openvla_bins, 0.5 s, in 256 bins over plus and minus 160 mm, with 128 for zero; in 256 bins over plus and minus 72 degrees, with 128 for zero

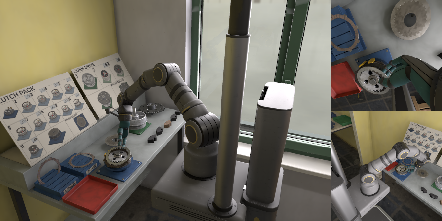R -206 159 1212, -4 75 -66, 4 67 75, 13, tips 13 27 105, 21 52 105, 6 52 105. Base. Camera 744, -2 -91 -42

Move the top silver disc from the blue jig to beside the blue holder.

128 128 128 128 128 128 5 128 132 128 127 125 128 128 124 128 128 128 128
